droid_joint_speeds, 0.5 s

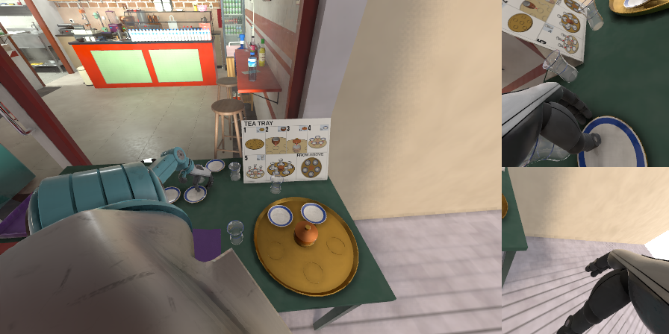R joints 4 31 -3 137 23 -95 24, 383 -277 211, 0 0 -100, 100 0 0, 96, tips 15 -12 123, 21 106 124, 4 106 125. L joints -11 45 34 60 69 -61 -55, 263 652 28, -14 0 -99, -99 3 14, 29, tips 15 -25 124, 21 -69 125, 4 -69 125. Torso joints 429. Base. Head 52 42. Camera 85 66 673, 46 59 -67, 79 -62 0

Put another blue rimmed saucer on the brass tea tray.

[0.00, 0.00, 0.00, 0.00, 0.00, 0.00, 0.00, 0.00, 0.000, 0.000, 0.000, 0.000, 0.000, 0.000, 0.000, 0.000, 0.000, 0.04, -0.01, -0.03, -0.07, 0.00, 0.03, -0.05, 0.69, 0.000, 0.000, 0.000, 0.000, 0.000, 0.000, 0.000, 0.000, 0.000, 0.000, 0.000, 0.000, 0.000, 0.00, 0.00]
